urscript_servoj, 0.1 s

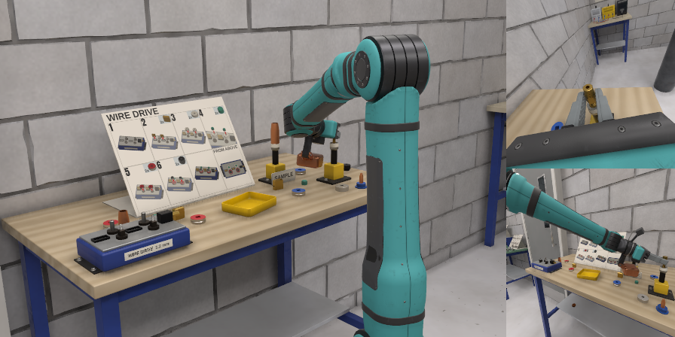R joints 11 -1 115 -85 46 -75, 711 -291 151, 46 -82 -35, -87 -49 0, 19. Camera -772 704 517, 87 -42 -26, -44 -90 -3
servoj([0.1948, -0.0130, 2.0075, -1.4816, 0.7996, -1.3093])
rq_move(212)

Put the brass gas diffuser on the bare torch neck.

servoj([0.1945, -0.0092, 2.0156, -1.4929, 0.7988, -1.2932])
rq_move(255)
